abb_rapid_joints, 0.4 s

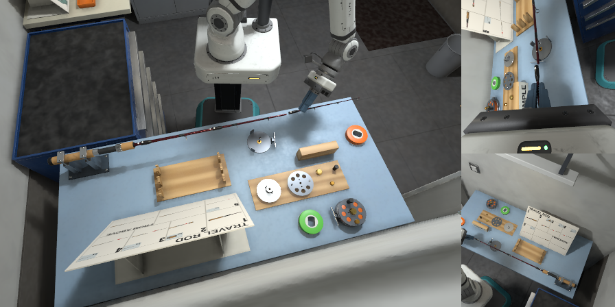R joints -66 29 127 -57 56 20, 352 278 109, 57 -44 -69, -82 -20 -54, 3. Torso joints 555. Base. Camera 870 23 866, -41 0 -91, -1 100 1
MoveAbsJ [-66.3,29.0,127.1,-57.4,55.8,20.0], vmax, fine, tool0;
g_MoveTo 3.4;
Set_torso [555.0];
Set_base [0.0,0.0,0.0];

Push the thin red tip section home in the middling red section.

MoveAbsJ [-66.5,29.8,127.3,-57.8,55.2,21.2], vmax, fine, tool0;
g_MoveTo 0.0;
Set_base [0.1,0.0,0.0];
